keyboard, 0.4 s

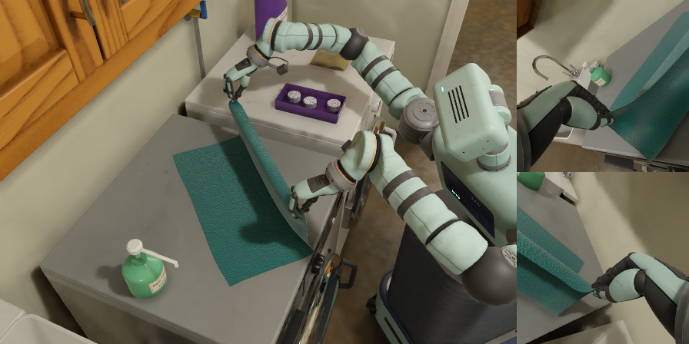R -86 752 1007, -16 99 -5, -95 -16 -26, 0, tips 11 38 104, 18 43 106, 3 38 104. L 67 752 606, -16 99 -3, 97 16 19, 0, tips 14 -36 105, 15 -46 106, 4 -40 105. Camera 892, -2 72 69, 100 3 0

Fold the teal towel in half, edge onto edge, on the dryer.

R> d1 r1 L> d1 r1
